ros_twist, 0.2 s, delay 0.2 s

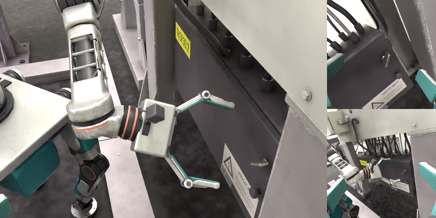R 581 -221 784, -1 100 -7, 100 1 -4, 144. L 622 143 598, 83 46 -32, 16 -75 -64, 144. Camera 754 -325 1090, -38 66 -64, 87 49 -2

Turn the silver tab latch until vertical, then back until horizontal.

right_twist: {linear: {x: 0.000, y: 0.000, z: 0.000}, angular: {x: 0.00, y: 0.00, z: 0.00}}
right_gripper: {position: 0.144}
left_twist: {linear: {x: 0.089, y: 0.043, z: -0.086}, angular: {x: 0.06, y: -0.12, z: 0.02}}
left_gripper: {position: 0.091}
